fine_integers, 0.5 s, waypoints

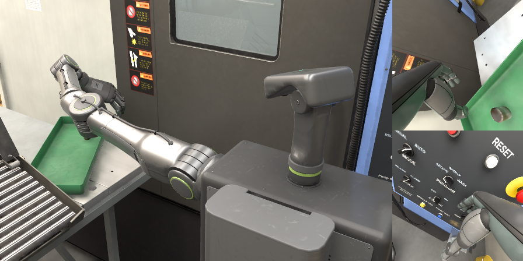R 337 -365 1290, 0 0 -100, 100 0 0, 114, tips 18 -13 147, 25 124 148, 5 125 149, -15 125 145, -33 123 122. L 436 909 1041, 37 21 -91, -48 88 1, 66, tips 18 -14 148, 25 -98 149, 4 -97 149, -15 -98 145, -33 -100 130. Camera -669 -224 1754, 75 49 -45, 55 -84 0
33716,-36509,128983,-22209,-22210,29,11420,1775,-1265,14698,2509,12407,14843,470,12464,14913,-1493,12508,14473,-3343,12295,12239,43579,90916,104134,-6627,26327,1644,6604,1774,-1383,14804,2508,-9804,14917,443,-9728,14884,-1465,-9810,14494,-3303,-10046,13002

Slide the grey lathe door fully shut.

33752,-36538,128957,-22207,-22215,16,11420,1774,-1263,14699,2510,12407,14843,469,12464,14914,-1494,12507,14474,-3344,12294,12240,43675,92137,102418,-7996,26183,1685,6616,1776,-1392,14806,2513,-9806,14922,453,-9727,14850,-1462,-9828,14496,-3274,-9997,13000
